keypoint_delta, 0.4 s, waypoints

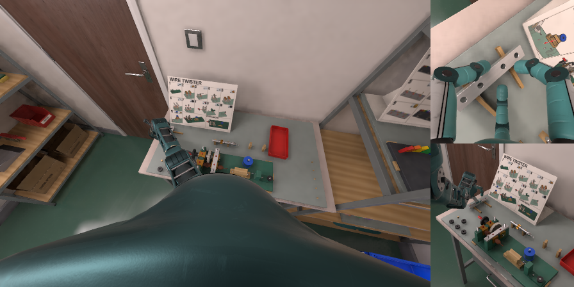R -302 755 517, 11 84 53, 93 -27 25, 40, tips 0 -28 153, 25 14 152, -24 14 152. Base. Camera 816, 0 87 50, 100 0 0

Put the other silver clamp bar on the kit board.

R518451485t500500500i500500500m499501500 B500500500
